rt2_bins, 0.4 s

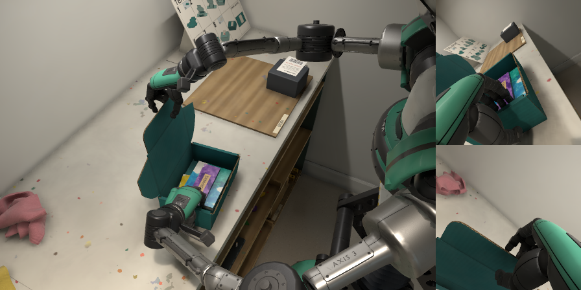R 608 -14 263, 7 0 -100, 100 0 7, 20, tips 15 22 124, 15 71 126, 6 44 74, -10 40 66, -22 39 60. L 474 111 59, -1 -34 -94, 0 94 -34, 40, tips 15 -20 124, 21 -74 126, 4 -74 125, -13 -75 122, -28 -77 109. Base. Camera 229 680 906, 23 -68 -70, -94 -34 2

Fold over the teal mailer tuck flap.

0 128 128 128 128 128 128 219 128 131 128 128 123 128 128 128 128 128 128 128 128 128 128 128 128 128 128 128 128 178 128 124 128 128 133 128 128 132 128 128 133 128 128 132 128 128 128 128
